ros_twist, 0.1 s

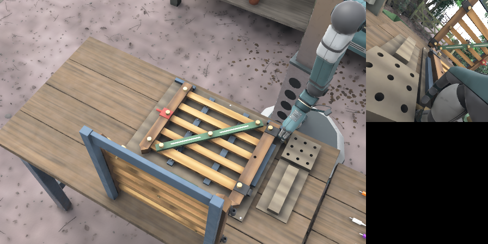R 33 -453 31, -1 -20 -98, -10 -97 20, 7, tips 15 31 124, 16 62 126, 6 44 75. Base. Camera 230 -1300 1397, -35 40 -85, 76 65 0

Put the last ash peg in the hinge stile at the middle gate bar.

twist: {linear: {x: 0.000, y: 0.001, z: -0.009}, angular: {x: -0.16, y: 0.11, z: 0.10}}
gripper: {position: 0.007}
thumb: {thumb_x: 0.000, thumb_y: 0.000, thumb_z: 0.000}
index: {index_x: 0.000, index_y: 0.000, index_z: 0.000}
middle: {middle_x: 0.000, middle_y: 0.000, middle_z: 0.000}
cmd_vel: {linear: {x: 0.000, y: 0.000}, angular: {z: 0.00}}
